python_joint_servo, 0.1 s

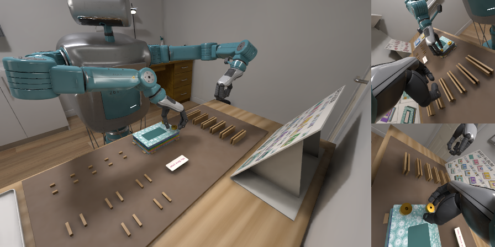R joints 112 20 -101 110 67 -53 48, 491 46 862, 0 -1 -100, 62 78 -1, 33, tips 15 23 124, 24 71 126, 6 71 125. L joints 111 50 -88 76 125 -81 -64, 572 257 943, 0 0 -100, -1 100 0, 2, tips 18 -35 106, 18 -59 108, 6 -44 74. Torso joints 175. Base. Camera 932 -350 1230, -59 62 -52, 71 70 4
right.servo_j([1.959, 0.347, -1.758, 1.913, 1.167, -0.924, 0.842])
right.gripper.move(0.033)
right.move_thumb(0.015, 0.023, 0.124)
right.move_index(0.024, 0.071, 0.126)
right.move_middle(0.006, 0.071, 0.125)
left.servo_j([1.942, 0.878, -1.530, 1.319, 2.185, -1.419, -1.120])
left.gripper.move(0.002)
left.move_thumb(0.018, -0.035, 0.106)
left.move_index(0.018, -0.059, 0.108)
left.move_middle(0.006, -0.044, 0.074)
torso.move(0.175)
base.move(0.000, 0.000, 0.000)

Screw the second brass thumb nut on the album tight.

right.servo_j([1.924, 0.375, -1.730, 1.793, 1.503, -0.797, 0.210])
right.move_thumb(0.016, 0.023, 0.124)
left.servo_j([1.941, 0.876, -1.531, 1.317, 2.185, -1.419, -1.121])
left.move_index(0.018, -0.060, 0.108)
